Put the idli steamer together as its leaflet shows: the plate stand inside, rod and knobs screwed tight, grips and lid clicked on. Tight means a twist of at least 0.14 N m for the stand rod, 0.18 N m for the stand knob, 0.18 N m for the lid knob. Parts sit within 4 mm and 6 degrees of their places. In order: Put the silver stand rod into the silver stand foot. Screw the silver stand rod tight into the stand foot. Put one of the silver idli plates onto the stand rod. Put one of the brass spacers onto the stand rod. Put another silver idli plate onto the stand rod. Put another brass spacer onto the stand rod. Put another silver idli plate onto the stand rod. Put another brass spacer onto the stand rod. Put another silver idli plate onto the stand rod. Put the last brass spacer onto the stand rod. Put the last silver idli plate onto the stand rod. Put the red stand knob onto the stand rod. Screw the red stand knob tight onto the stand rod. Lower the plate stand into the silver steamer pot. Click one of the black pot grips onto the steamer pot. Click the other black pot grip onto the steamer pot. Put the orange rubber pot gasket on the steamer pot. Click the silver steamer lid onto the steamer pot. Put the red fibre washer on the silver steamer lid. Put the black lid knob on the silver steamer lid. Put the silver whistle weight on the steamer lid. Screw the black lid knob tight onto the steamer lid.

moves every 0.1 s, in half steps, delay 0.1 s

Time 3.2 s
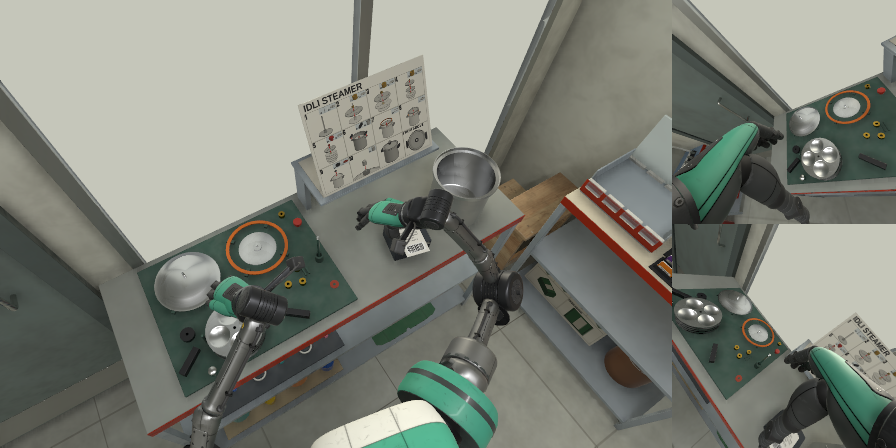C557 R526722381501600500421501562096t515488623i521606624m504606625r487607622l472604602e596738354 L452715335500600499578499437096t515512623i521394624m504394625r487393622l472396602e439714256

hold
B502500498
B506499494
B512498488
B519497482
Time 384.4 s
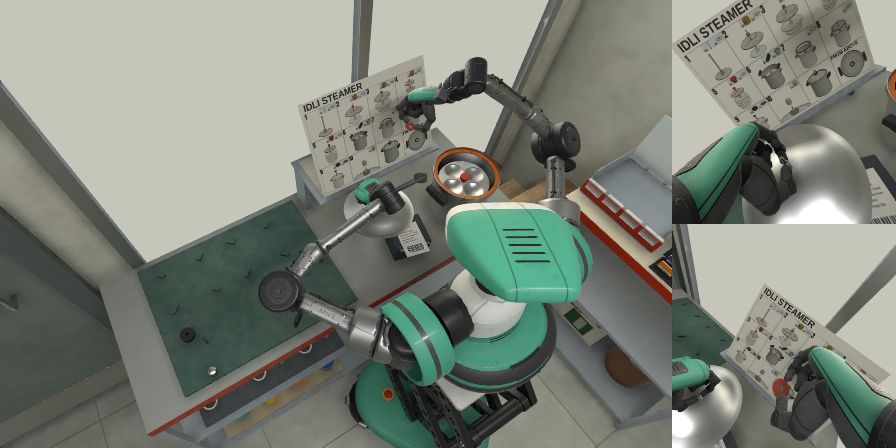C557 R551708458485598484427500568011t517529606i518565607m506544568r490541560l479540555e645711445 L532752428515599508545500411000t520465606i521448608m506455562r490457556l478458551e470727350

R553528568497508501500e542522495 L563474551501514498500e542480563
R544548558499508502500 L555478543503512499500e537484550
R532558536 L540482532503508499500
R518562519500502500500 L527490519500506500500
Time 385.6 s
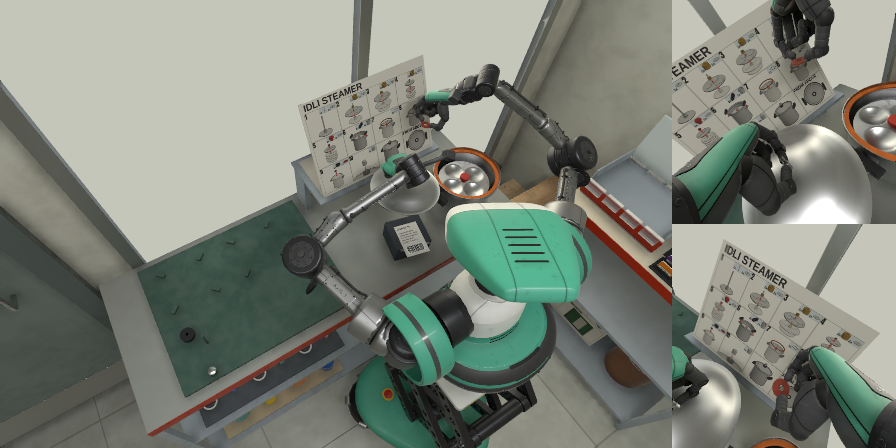C557 R565725476483597483431501573011t517529606i518565607m506544568r490541560l479540555e660722443 L549746442517598506533500406000t520465606i521448608m506455562r490457556l478458551e482722367

hold
R498498499
hold
hold
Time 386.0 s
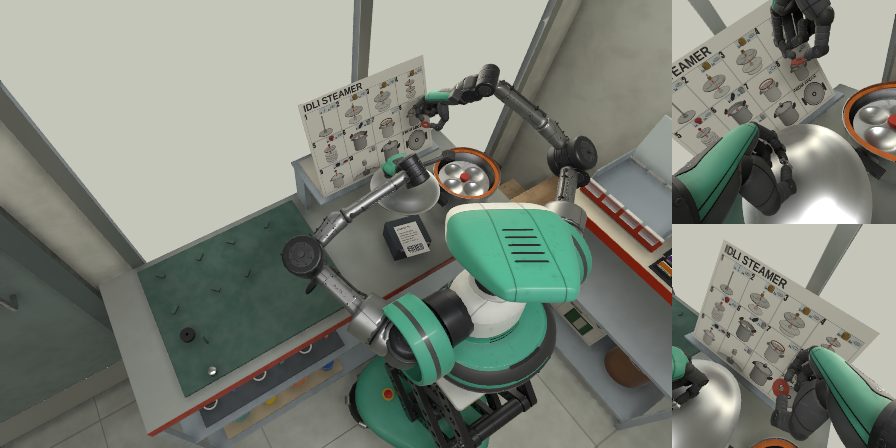C557 R564725476483597483431500573011t517529606i518565607m506544568r490541560l479540555e660722443 L549746442517598506533500406000t520465606i521448608m506455562r490457556l478458551e482722367

hold
B500499497
B498493485
B496485468
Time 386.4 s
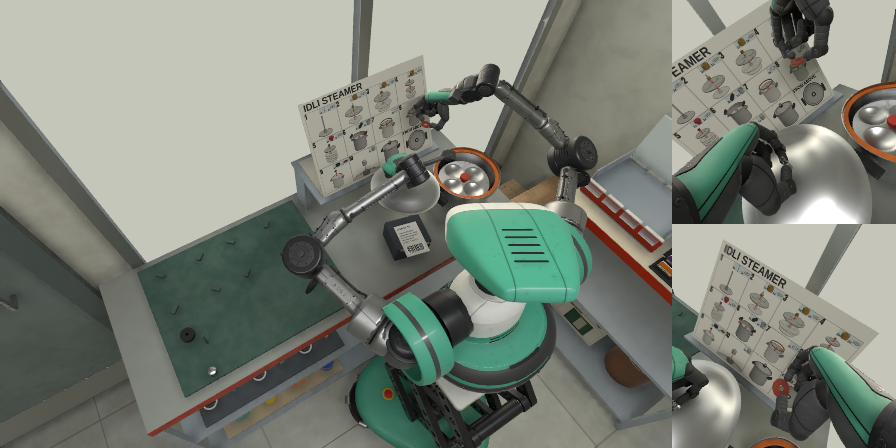C557 R565725476483597484432501573011t517529606i518565607m506544568r490541560l479540555e660722443 L550746442517598506532500405000t520465606i521448608m506455562r490457556l478458551e482722368

R511500501499500502500 B493477452
R514500502 B491472441
B490470436
B491471437
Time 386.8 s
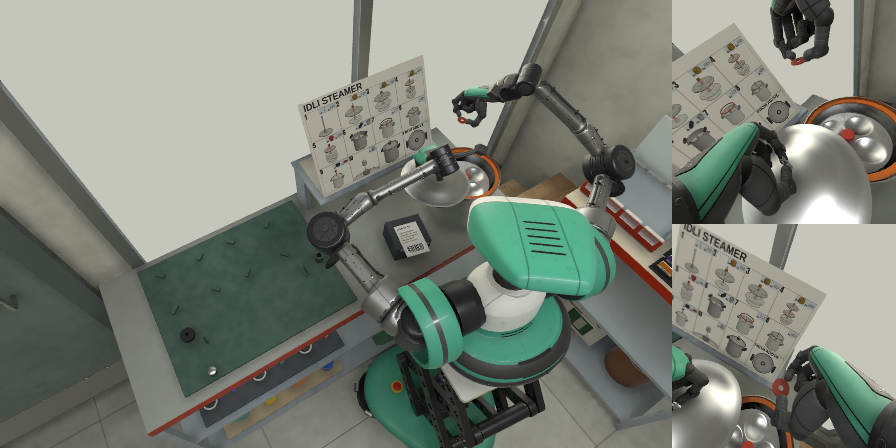C557 R597725481481597486444501583011t517529606i518565607m506544568r490541560l479540555e682722435 L577746449518598503518500402000t520465606i521448608m506455562r490457556l478458551e496722383

L495496496 B492474443
B494479455
B496486471
hold
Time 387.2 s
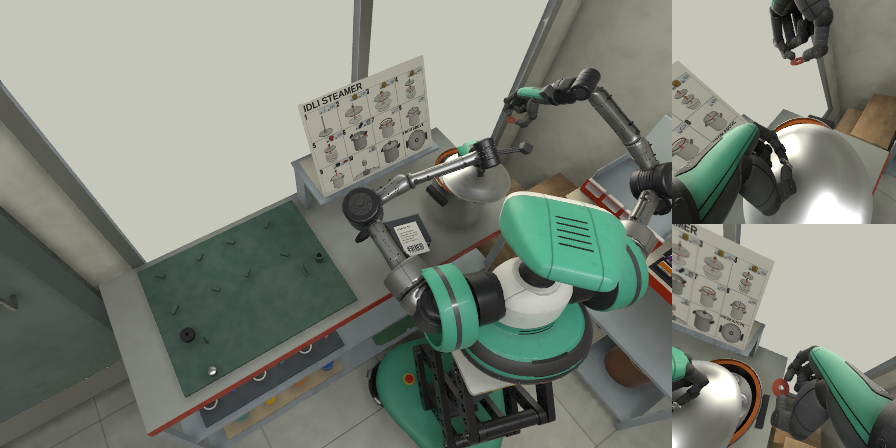C557 R631725480478597489457500590011t517529606i518565607m506544568r490541560l479540555e711722419 L607746452517599500502500400000t520465606i521448608m506455562r490457556l478458551e519722402

hold
hold
hold
hold
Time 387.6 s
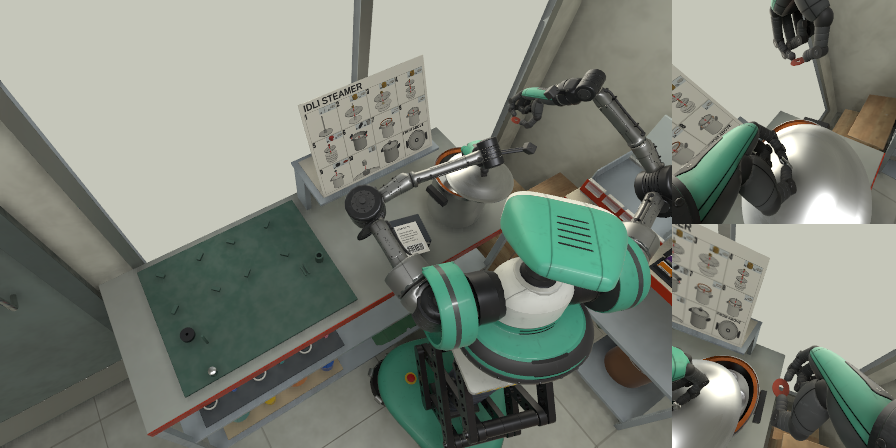C557 R630725480479597489458501591011t517529606i518565607m506544568r490541560l479540555e712722419 L606746452518598500502500400000t520465606i521448608m506455562r490457556l478458551e519722403

L501504512
L492512527503500499500
L485522542505500498500
L482526549
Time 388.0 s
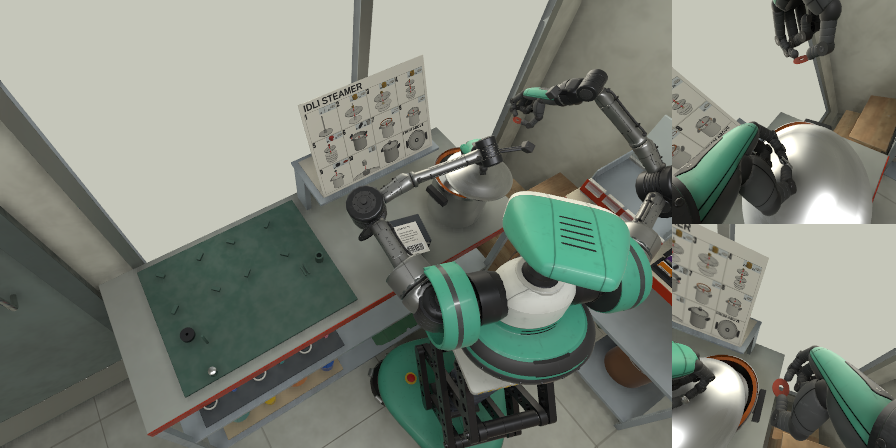C557 R631725480478597489458500591011t517529606i518565607m506544568r490541560l479540555e712722419 L606748456518598501501501400000t520465606i521448608m506455562r490457556l478458551e519723403

L485524548503498497500
L489520543505498498500
L492514532
L495508520t500492496
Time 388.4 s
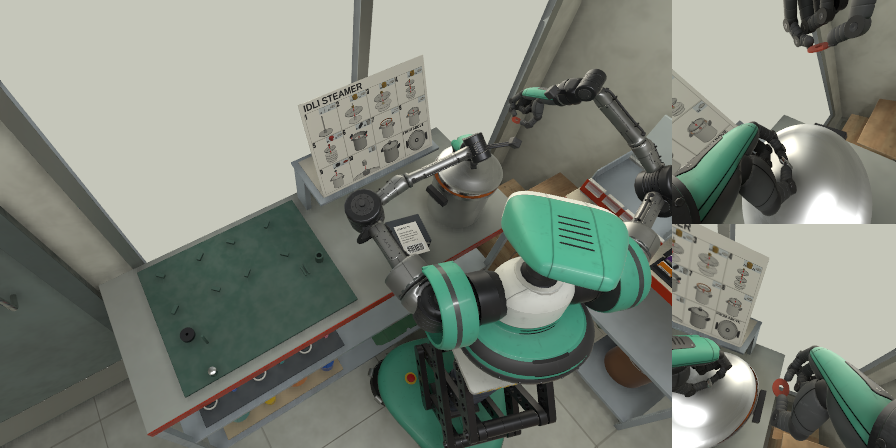C557 R631725480479597489458501591011t517529606i518565607m506544568r490541560l479540555e711722419 L602753467519598504502504400000t520465606i521448608m506455562r490457556l478458551e518727403

L497504507
hold
hold
L500498500
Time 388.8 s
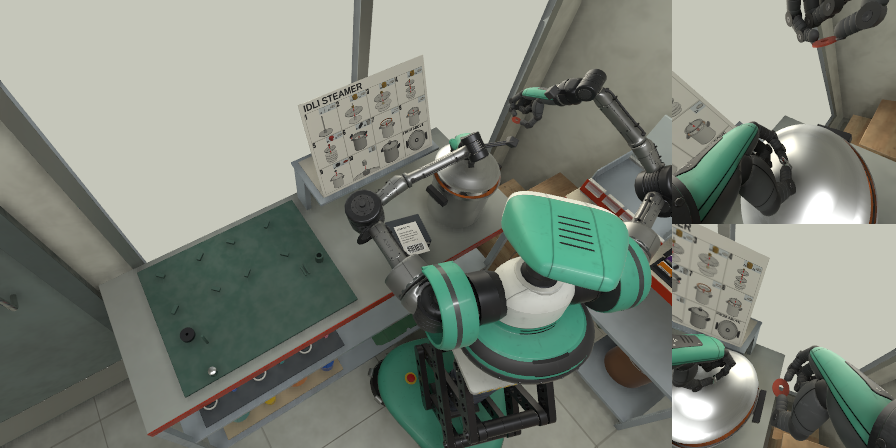C557 R631725480479597489458501591011t517529606i518565607m506544568r490541560l479540555e711722419 L602754468519598505502504400000t519465606i521448608m506455562r490457556l478458551e518728403

hold
hold
hold
L501500498496500498500
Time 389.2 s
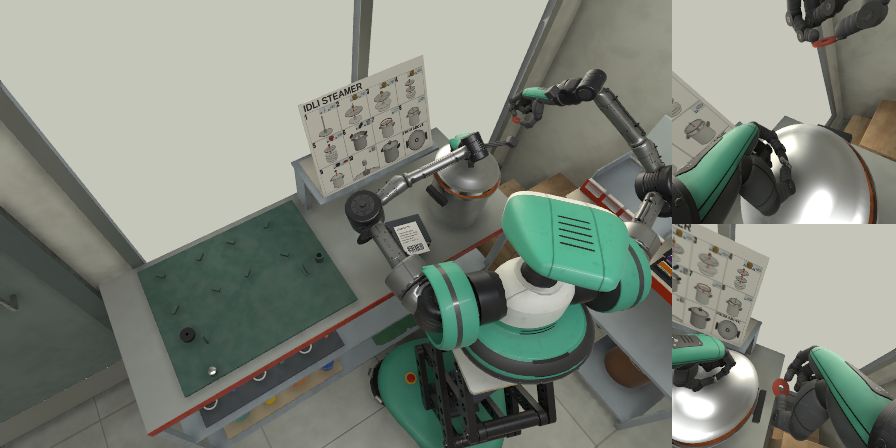C557 R631725480479597489458501591011t517529606i518565607m506544568r490541560l479540555e711722419 L602754468519598505502504400000t518465606i521448608m506455562r490457556l478458551e518728403

L502502496492500498500
L501504498487500499500
L503504499489500499500
L503508499493500501500
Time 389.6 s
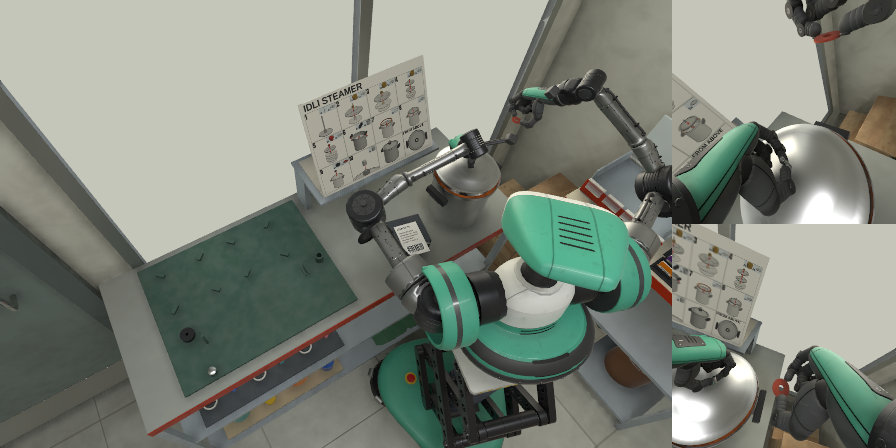C557 R631725480479597489458501591011t517529606i518565607m506544568r490541560l479540555e711722419 L602755467520598498503498400000t518465606i521448608m506455562r490457556l478458551e519728404

L501512498e500498500
L501510503
L503502508
L505502504507500499500
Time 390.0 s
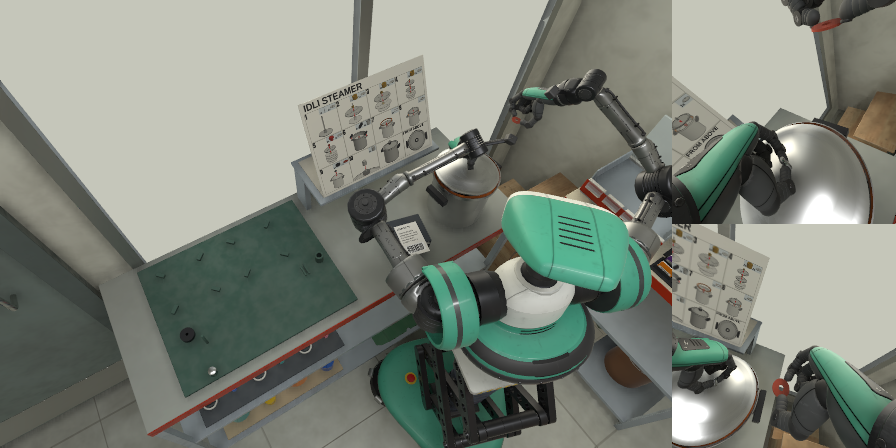C557 R631725480479597489458501591011t517529606i518565607m506544568r490541560l479540555e711722419 L603758468519598496503496400000t518465606i521448608m506455562r490457556l478458551e520728404

L504506495512500499500
L499508493511500501500
L496508494506500501500
L495508496
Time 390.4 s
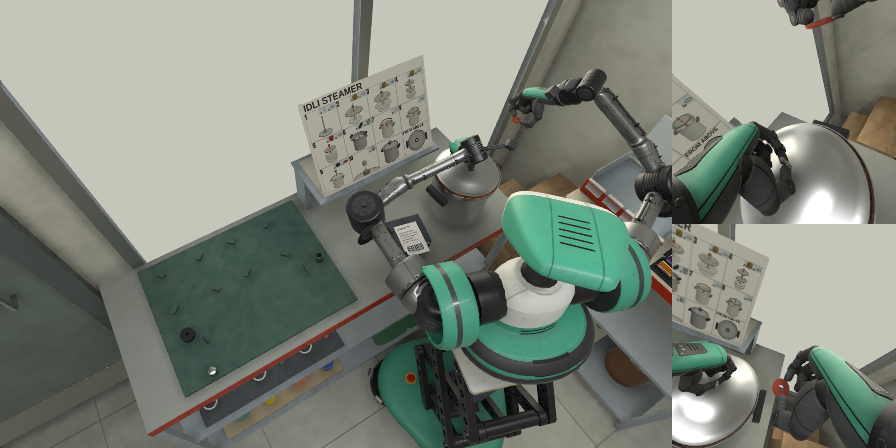C557 R631725480479597489458501591011t517529606i518565607m506544568r490541560l479540555e711722419 L603759468519598503502502400000t518465606i521448608m506455562r490457556l478458551e519729403

L496508498
hold
hold
L498502499500500500500
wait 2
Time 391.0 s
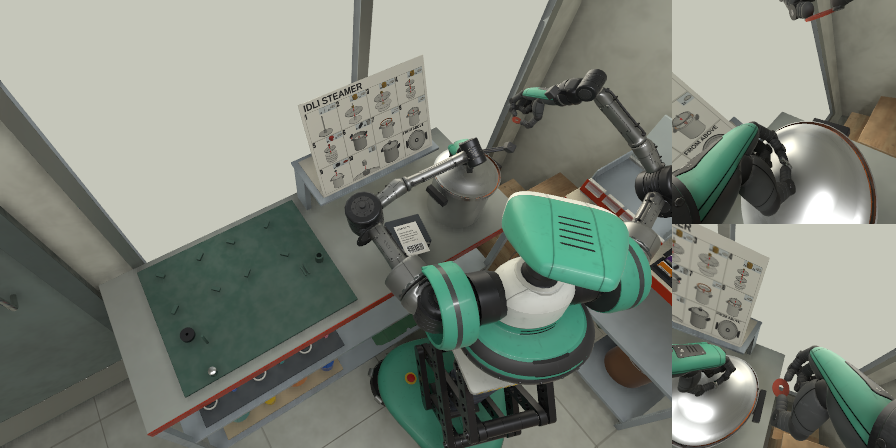C557 R631725480478597489458501591011t517529606i518565607m506544568r490541560l479540555e711722419 L603760468520598503502503400000t518465606i521448608m506455562r490457556l478458551e518730403

L499488497
L498474499
L500466500
R499498497 L501468498t502492497i500509493
